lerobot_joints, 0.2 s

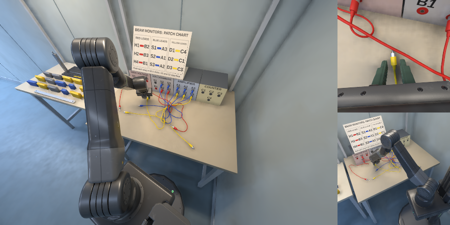R joints 53 55 77 -6 24 11, 397 -565 884, 21 -35 -91, -85 -52 0, 26. Torso joints 494. Base. Head -57 50. Camera -128 -68 1531, 35 -54 -77, -84 -54 0
{"j1.pos": 52.6, "j2.pos": 54.9, "j3.pos": 77.2, "j4.pos": -5.8, "j5.pos": 24.0, "j6.pos": 10.7, "grip.pos": 23, "t1.pos": 494.4, "forward.pos": 0.0, "left.pos": 0.0, "turn_left.pos": 0.0, "pan.pos": -57.4, "tilt.pos": 50.0}

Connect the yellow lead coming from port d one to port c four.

{"j1.pos": 52.7, "j2.pos": 56.5, "j3.pos": 76.3, "j4.pos": -6.2, "j5.pos": 23.2, "j6.pos": 11.3, "grip.pos": 23, "t1.pos": 494.5, "forward.pos": 0.0, "left.pos": 0.0, "turn_left.pos": 0.0, "pan.pos": -57.4, "tilt.pos": 50.0}
